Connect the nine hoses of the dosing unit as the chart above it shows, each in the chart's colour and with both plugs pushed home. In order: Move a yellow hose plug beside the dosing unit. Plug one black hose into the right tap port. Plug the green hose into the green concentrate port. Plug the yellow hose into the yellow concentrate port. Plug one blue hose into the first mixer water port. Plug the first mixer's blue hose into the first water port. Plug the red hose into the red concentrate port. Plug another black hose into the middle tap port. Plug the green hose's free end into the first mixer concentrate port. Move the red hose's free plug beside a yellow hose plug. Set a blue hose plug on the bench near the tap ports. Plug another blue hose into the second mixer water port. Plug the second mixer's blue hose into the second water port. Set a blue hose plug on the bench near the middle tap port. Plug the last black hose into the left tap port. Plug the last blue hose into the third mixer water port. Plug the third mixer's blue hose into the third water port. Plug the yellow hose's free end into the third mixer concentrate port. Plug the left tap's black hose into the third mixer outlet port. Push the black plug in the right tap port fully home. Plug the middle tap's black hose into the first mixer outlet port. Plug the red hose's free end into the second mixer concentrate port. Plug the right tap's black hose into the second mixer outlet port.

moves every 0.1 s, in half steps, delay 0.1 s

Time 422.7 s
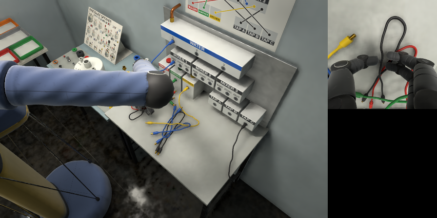C553 R457786464497600503429496570016t500480659i515519660m485519660e486639375

R496510500
R496508500
hold
hold
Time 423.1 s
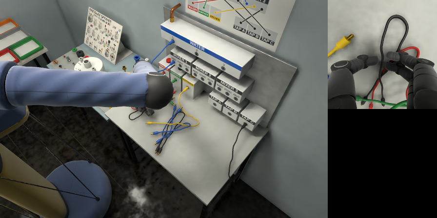C553 R457789464497600503429496570016t500480659i515518660m485518660e486641375

hold
R500500498
R500500496
R500500496
hold
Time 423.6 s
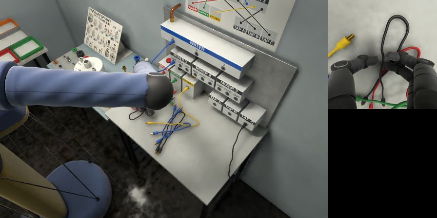C553 R457789463497600503429495570016t500480659i515519660m485519660e486641375

Ri500500501
hold
Rt500505500i500496501m500496500
Ri500495500m500495500
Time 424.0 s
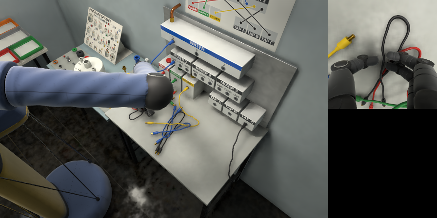C553 R457789463497600504429495570016t500480659i515519660m485519660e486641375

Rt500505500i500494500m500495500
Rt500504500i500494499m500495500
Rt500503500i500494500m500495500
Rt500503500i500494500m500495500
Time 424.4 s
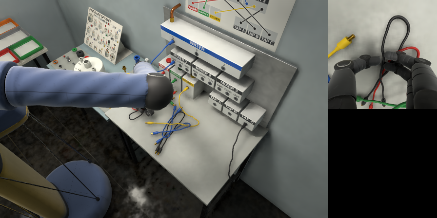C553 R457789463497600503429495570006t500486659i515513660m485514660e486641375

Rt500504500i500495500m500495500
Rt500504500i500494500m500495500
Rt500505499i500494499m500498500
Rt500502498i500497498m500498499
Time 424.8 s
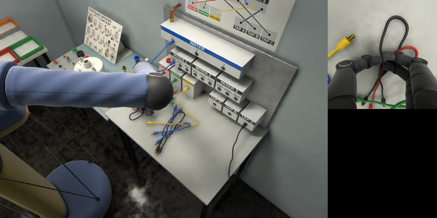C553 R457789463497600504429495570000t500488660i515509662m485511661e486641375

Rt500505496i500495496m500495497
Rt500507495i500493496m500493497
Rt500508495i500493496m500493497
hold
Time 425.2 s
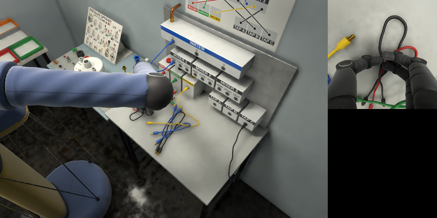C553 R457789463497600504429496570000t500488659i515507661m485510660e486641375

hold
R498494498
R498490498
R498486498498500500500
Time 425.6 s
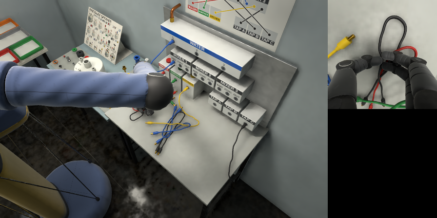C553 R457788463497600503429496570000t500489659i515507661m485509660e486641374

R498480498498498498500
R496474498498498496500
R496470498496500496500
R498472498e502482510
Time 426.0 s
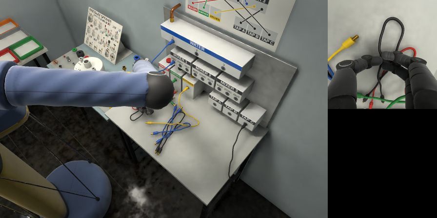C553 R457785462498600502428497569000t500489659i515507661m485509660e486639374

R496478498496500498500
R496484498
R498486498498500498500
hold
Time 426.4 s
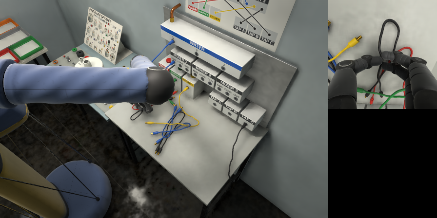C553 R457781462500600500428500570000t500489659i515507661m485509660e487636376

hold
hold
R498494498
R498490492500498500500
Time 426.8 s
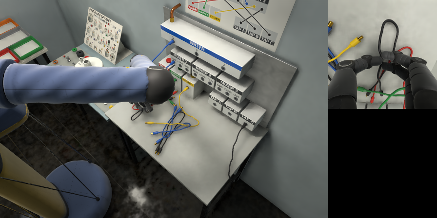C553 R457780461500600500428500570000t500489659i515507661m485509660e487635376

R498484488500496500500
R496480484500494500500
R496476480500494500500
R498474478500494500500
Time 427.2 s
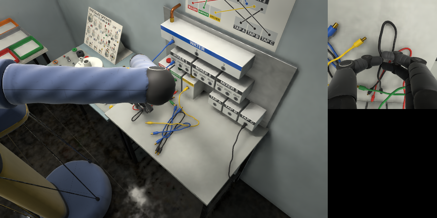C553 R458777459500600500426500568000t500489659i515507661m485509660e488633373

R500472476500492500500
R502470476500492500500
R504470476500494500500
R506472476500494500500
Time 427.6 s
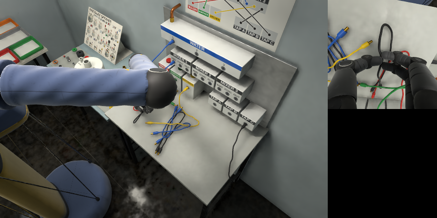C553 R458772454500600500423500564000t500489659i515507661m485509660e489630367

R508472478500494500500e503478472
R508470478500494500500
R508470480498494500500
R508472480
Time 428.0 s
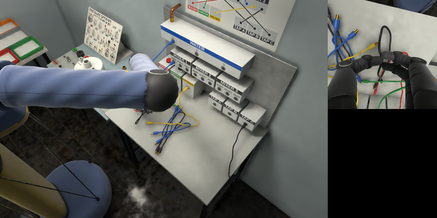C553 R460766449500600501420500560000t500489659i515507661m485509660e489625361

R510472480500496500500
R512472478500496500500
R512474478500494500500
R510474480
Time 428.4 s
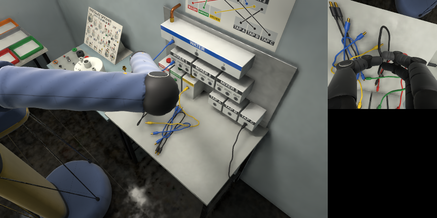C553 R463761445500600501418500558000t500489659i515507661m485509661e489621355

R508476482498496500500
R506480486498496500500
R504486488e500488484
R502488492500498500500
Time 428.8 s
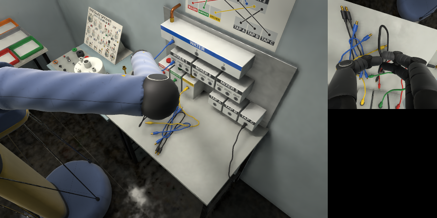C553 R465757441500600500416500555000t500489659i515507661m485509661e489618350

hold
hold
R496496500
hold
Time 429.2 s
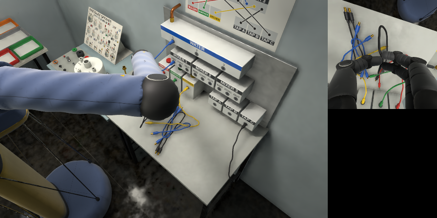C553 R466756440500600500416500554000t500489659i515507661m485509661e489617349

hold
hold
R498492498
R500486494
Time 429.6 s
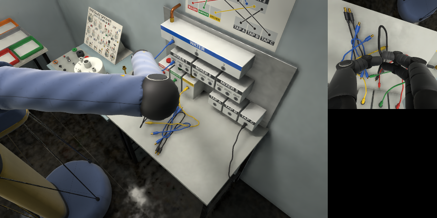C553 R465755440500600500416500554000t500489659i515507661m485509661e489617349

R502480488500498500500
R502476484500496500500
R502470480500496500500
R504466480500496500500
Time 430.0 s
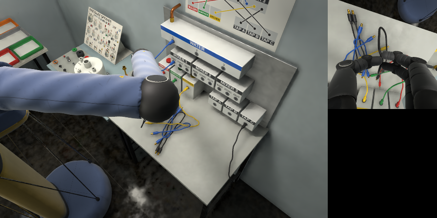C553 R466752437500600500415500553000t500489659i515507661m485509661e489615345

R506464480500496500500
R506462480500494500500
R506462478e495476470
R506462478498496498500
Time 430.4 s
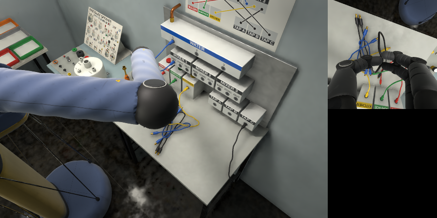C553 R468745433500600501413499550000t500489659i515507661m485509660e488611338

R504462480498496498500
R504460484500494500500
R506462484
R508462484498496500500
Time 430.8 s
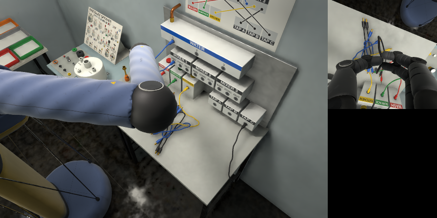C553 R469738429500600501412500547000t500489659i515507661m485509660e487606332

R506462486498496500500
R508460488500496500500
R508460486500496500500
R508460486498496500500e494480478
